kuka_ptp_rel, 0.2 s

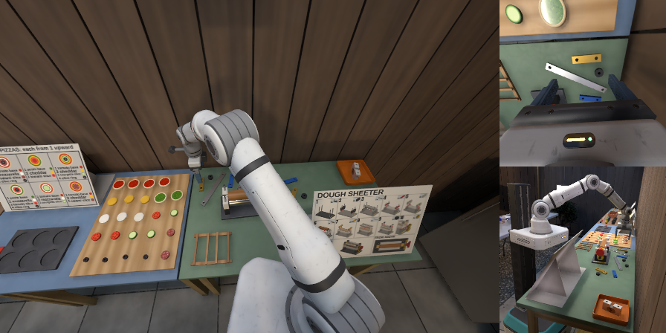R joints -49 56 72 0 52 121, 498 503 122, 0 -1 -100, 95 31 -1, 98. Torso joints 602. Base. Camera -1 166 810, 64 13 -76, 20 -98 0

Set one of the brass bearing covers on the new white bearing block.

PTP_REL {A1 -0.54, A2 5.53, A3 -4.16, A4 -0.01, A5 -1.38, A6 0.55}
